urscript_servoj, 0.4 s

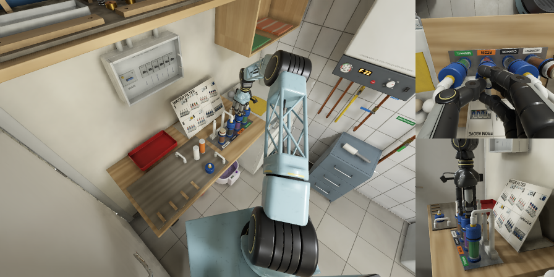R joints 23 65 16 66 -18 52 -125, 883 -213 186, 0 0 -100, -51 86 0, 7, tips 0 -8 175, 30 -5 173, 0 22 179, -30 -1 173. Torso joints 780. Camera 14 189 1045, 61 -12 -78, -19 -98 0
servoj([0.3939, 1.1282, 0.2715, 1.1482, -0.3136, 0.9052, -2.1784])
rq_move(244)
set_thumb([0.000, -0.008, 0.175])
set_index([0.030, -0.005, 0.173])
set_middle([0.000, 0.022, 0.179])
set_ring([-0.030, -0.001, 0.173])
set_torso([0.780])

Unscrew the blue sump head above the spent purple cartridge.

servoj([0.3203, 1.1069, 0.1292, 1.1658, -0.1589, 0.8801, -1.6049])
rq_move(238)
set_thumb([0.000, -0.010, 0.175])
set_index([0.030, -0.003, 0.173])
set_middle([0.000, 0.024, 0.178])
set_ring([-0.030, 0.001, 0.173])
